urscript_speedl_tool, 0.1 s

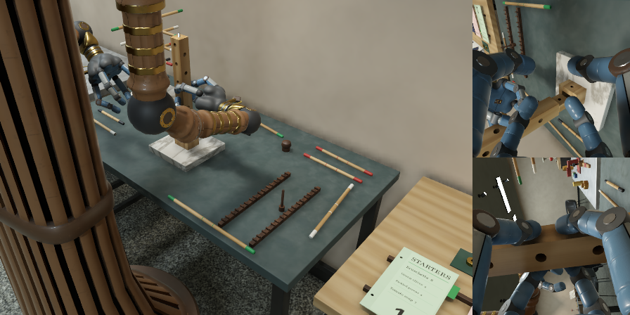R -172 658 1354, -75 -1 67, -54 59 -60, 43, tips 0 -30 176, 29 -9 175, -1 32 176, -29 14 174. L -363 671 1309, 57 64 -51, -81 54 -22, 60, tips 0 40 179, 40 0 179, 0 -39 179, -40 0 179. Camera 1657, 0 56 83, 100 -1 0

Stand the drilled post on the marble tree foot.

speedl(in_tool([0.016, 0.007, 0.001, -0.01, 0.03, 0.06]), a=5) # right
rq_move(219) # right
set_thumb([0.000, 0.000, 0.000]) # right
set_index([0.000, 0.000, 0.000]) # right
set_middle([0.000, 0.000, 0.000]) # right
set_ring([0.000, 0.000, 0.000]) # right
speedl(in_tool([0.000, 0.000, 0.000, 0.00, 0.00, 0.00]), a=5) # left
rq_move(176) # left
set_thumb([0.000, 0.000, 0.000]) # left
set_index([0.000, 0.000, 0.000]) # left
set_middle([0.000, 0.000, 0.000]) # left
set_ring([0.000, 0.000, 0.000]) # left
